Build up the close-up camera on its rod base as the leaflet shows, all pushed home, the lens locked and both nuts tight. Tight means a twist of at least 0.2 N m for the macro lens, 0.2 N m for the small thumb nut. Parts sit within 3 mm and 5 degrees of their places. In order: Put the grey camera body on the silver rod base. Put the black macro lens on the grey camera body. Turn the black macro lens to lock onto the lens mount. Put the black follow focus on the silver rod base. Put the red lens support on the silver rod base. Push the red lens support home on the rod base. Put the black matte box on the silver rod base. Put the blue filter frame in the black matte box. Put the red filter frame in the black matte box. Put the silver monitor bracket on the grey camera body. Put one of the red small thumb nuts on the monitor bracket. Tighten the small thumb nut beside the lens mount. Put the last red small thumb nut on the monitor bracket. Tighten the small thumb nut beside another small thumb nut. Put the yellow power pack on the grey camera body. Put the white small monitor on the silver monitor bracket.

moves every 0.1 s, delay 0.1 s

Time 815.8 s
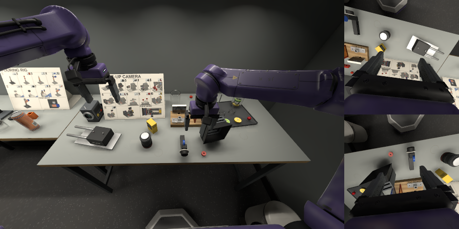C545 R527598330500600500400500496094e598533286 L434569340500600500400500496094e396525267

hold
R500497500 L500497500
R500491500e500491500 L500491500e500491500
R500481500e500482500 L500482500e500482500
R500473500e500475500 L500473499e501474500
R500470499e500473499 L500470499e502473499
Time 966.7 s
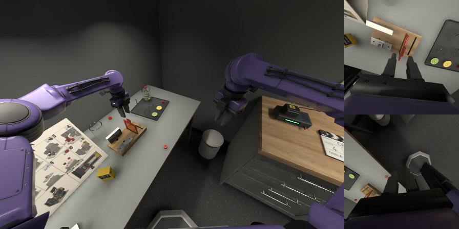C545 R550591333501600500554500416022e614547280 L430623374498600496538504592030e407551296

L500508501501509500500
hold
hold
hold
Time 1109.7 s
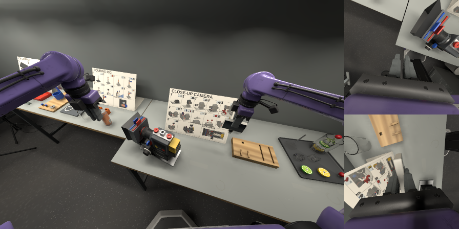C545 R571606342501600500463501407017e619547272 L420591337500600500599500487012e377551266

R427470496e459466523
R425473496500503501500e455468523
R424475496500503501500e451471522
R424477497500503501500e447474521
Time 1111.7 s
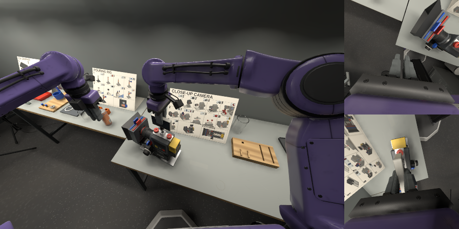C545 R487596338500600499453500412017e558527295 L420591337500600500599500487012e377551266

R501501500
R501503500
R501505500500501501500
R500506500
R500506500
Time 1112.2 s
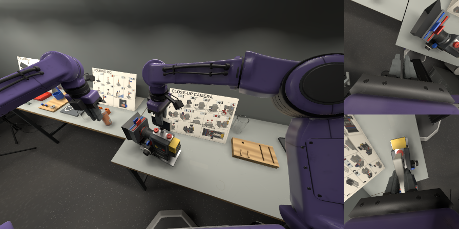C545 R487597338500600499453499412017e558528295 L420591337500600500599500487012e377551266

R500506500
R500506500
R500506500
R500506500
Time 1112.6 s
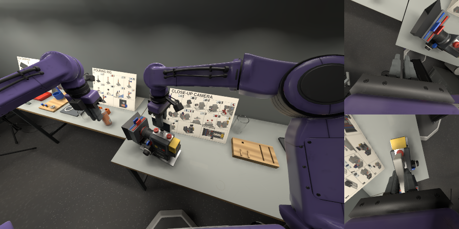C545 R488599338500600499452499412017e558528295 L420591337500600500599500487012e377551266

R500498500
hold
hold
hold
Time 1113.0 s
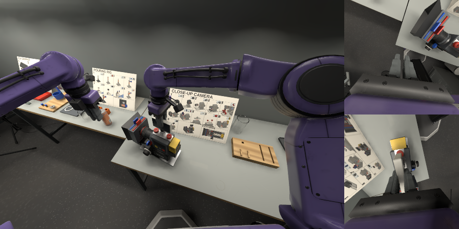C545 R488600338500600499452499412017e558528295 L420591337500600500599500487012e377551266

hold
hold
hold
R500498500499500499500
hold
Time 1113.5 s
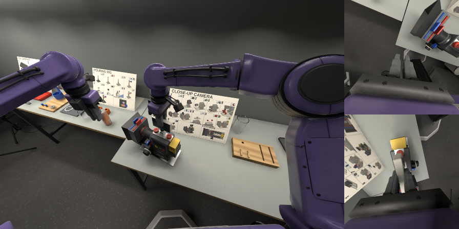C545 R488599338500600499452499412017e558528295 L420591337500600500599500487012e377551266

R500500500
R500503500500499499500
R500505500
R500505500
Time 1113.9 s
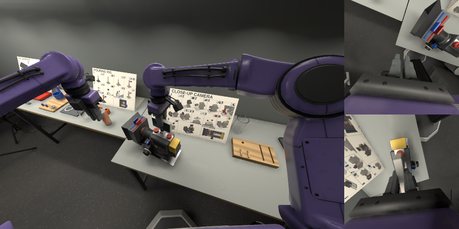C545 R487600338501600498453499412017e557528296 L420591337500600500599500487012e377551266

hold
hold
hold
R500503499
R500506499
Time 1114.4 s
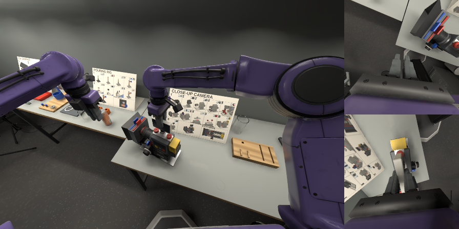C545 R487601338501600498453499412017e557529296 L420591337500600500599500487012e377551266

R500508500
R500508500
R500509500
R500510500
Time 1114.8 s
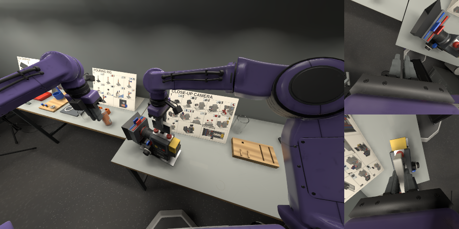C545 R487603338501600499453499412017e557529296 L420591337500600500599500487012e377551267

R500510500
hold
hold
hold
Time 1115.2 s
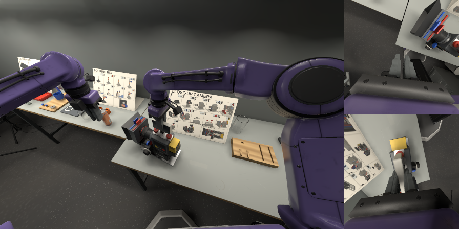C545 R487604338501600500453500412017e557529297 L420591337500600500599500487012e376551267

R500505501
R500502501499500499528
hold
hold
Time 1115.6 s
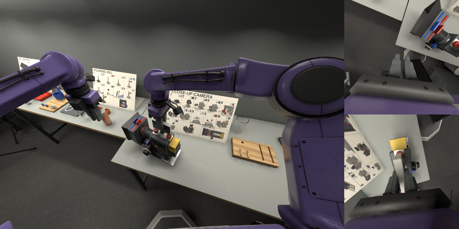C545 R487603338500600500453500412017e557529297 L420591337500600500599500487012e376551267

R500500500
hold
hold
hold
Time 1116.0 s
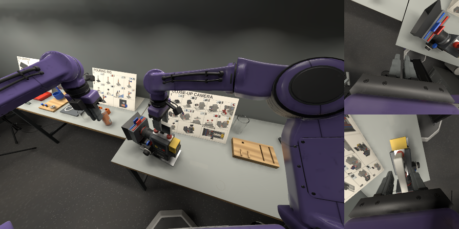C545 R487604338501600499453499412045e557529296 L420591337500600500599500487012e377551266

hold
hold
hold
R500494499
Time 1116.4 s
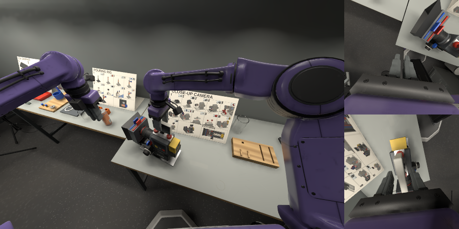C545 R487604338501600499453499412045e557529296 L420591337500600500599500487012e377551266

R500487499
R500476500
R502468500e503493494
R512465497
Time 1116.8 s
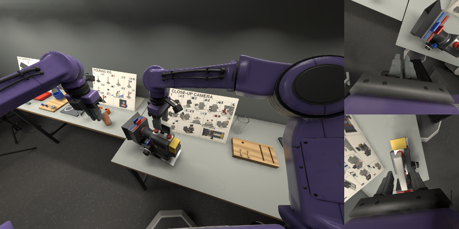C545 R487600338501600499453499412045e557528295 L420591337500600500599500487012e377551266

R525468492
R542475487
R554481483
R553489483e549493481
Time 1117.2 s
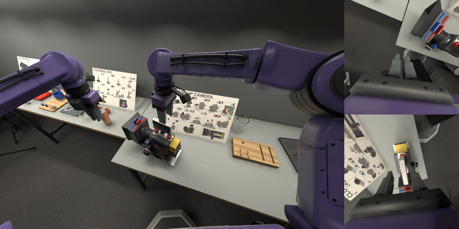C545 R495588335501600499453500412045e565523290 L420591337500600500599500487012e377551266

R543493486
R525498492
hold
hold
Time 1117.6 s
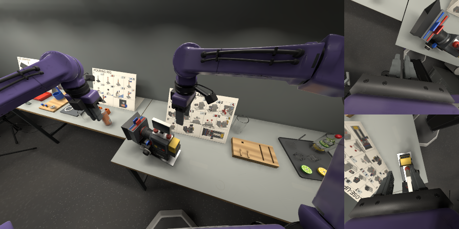C545 R510585331500600499453500412045e579521285 L420591337500600500599500487012e376551267

hold
hold
hold
hold
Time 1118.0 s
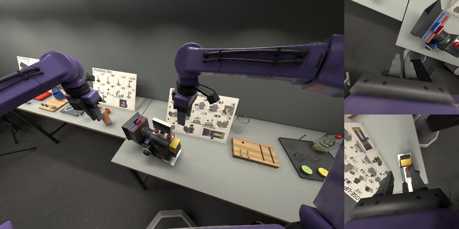C545 R511585330501600499453499412045e580521284 L420591337500600500599500487012e377551266

hold
hold
hold
hold
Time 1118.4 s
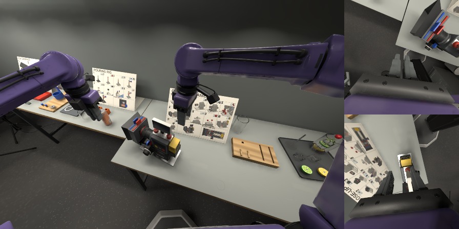C545 R511585330501600499453499412045e580521284 L420591337500600500599500487012e377551266

hold
hold
hold
hold
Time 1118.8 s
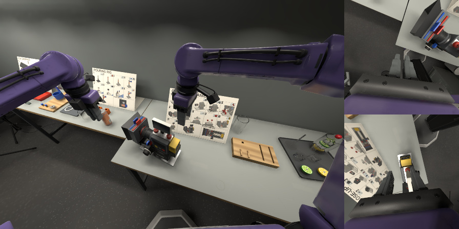C545 R511585330501600499453499412045e580521284 L420591337500600500599500487012e377551267

hold
hold
hold
hold
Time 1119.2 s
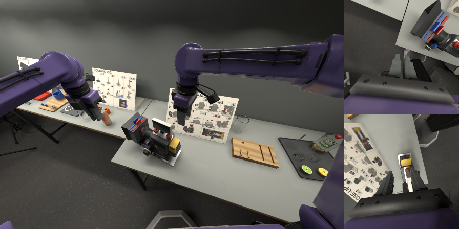C545 R511585330501600499453499412045e580521284 L420591337500600500599500487012e377551266

done
